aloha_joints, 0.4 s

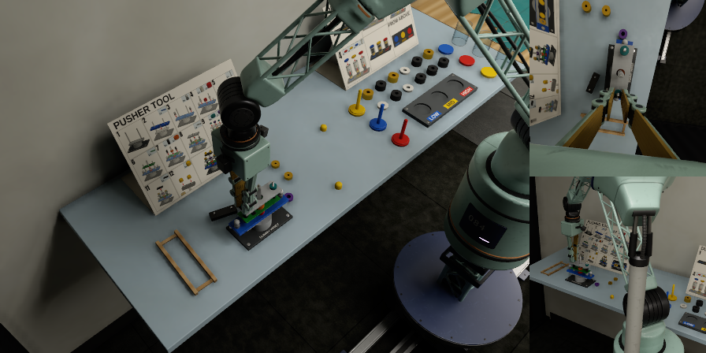R joints 32 37 97 0 46 -32, 705 -420 148, 0 0 -100, 0 100 0, 18. Torso joints 105. Base. Camera 1187 209 1197, -42 -48 -77, -75 66 0
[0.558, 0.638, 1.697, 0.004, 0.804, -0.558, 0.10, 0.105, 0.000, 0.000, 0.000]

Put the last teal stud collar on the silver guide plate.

[0.559, 0.637, 1.701, 0.003, 0.800, -0.558, 0.18, 0.105, 0.000, 0.000, 0.000]
